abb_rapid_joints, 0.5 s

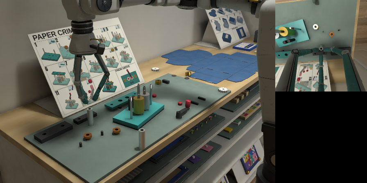R joints 99 -2 -90 88 95 -90 34, 526 201 103, 0 0 -100, 55 83 0, 21, tips 0 -17 199, 15 8 199, -15 8 199. Torso joints 303. Base. Camera -152 691 485, 63 -66 -40, -72 -69 -1
MoveAbsJ [99.3,-2.2,-90.3,87.8,95.0,-89.8,33.6], vmax, fine, tool0;
g_MoveTo 21.1;
Set_thumb [0.0,-17.2,199.3];
Set_index [14.6,8.3,199.2];
Set_middle [-14.8,8.3,198.8];
Set_torso [302.9];
Set_base [0.0,0.0,0.0];

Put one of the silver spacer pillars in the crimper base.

MoveAbsJ [98.9,-2.5,-90.5,87.8,94.2,-89.3,33.2], vmax, fine, tool0;
g_MoveTo 21.2;
Set_thumb [0.0,-17.4,199.4];
Set_index [14.3,7.9,199.1];
Set_middle [-14.8,8.3,199.8];
Set_base [0.0,-0.3,0.0];
